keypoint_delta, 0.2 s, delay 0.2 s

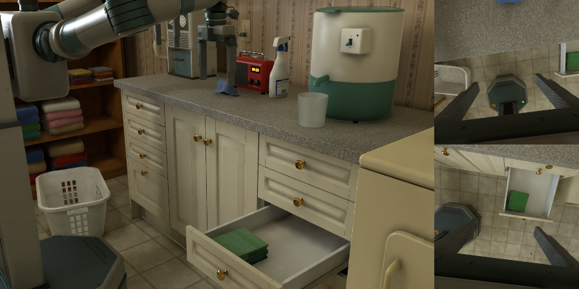R -4 236 1342, 0 100 0, 63 0 -78, 128. L -212 170 1831, 0 100 0, 63 0 -78, 128. Camera 853, 0 32 95, 100 1 0

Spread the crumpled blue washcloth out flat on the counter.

R498510508539498478486499541 L495503505469499545543501458
